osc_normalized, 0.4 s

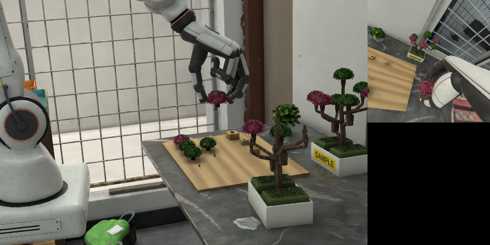R 530 83 253, -2 3 -100, 99 -14 -2, 46, tips 21 28 177, 34 95 178, 9 96 178, -14 60 80, -31 59 72. Base. Camera 289 -1169 544, 11 96 -27, 99 -13 -6

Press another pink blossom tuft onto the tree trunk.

[0.085, -0.539, 0.109, -0.027, -0.018, -0.448, 0.55, 0.000, 0.000, 0.000, 0.000, 0.000, 0.000, 0.000, 0.000, 0.000, 0.000, 0.000, 0.000, 0.000, 0.000, 0.000, 0.000, 0.000, 0.000]
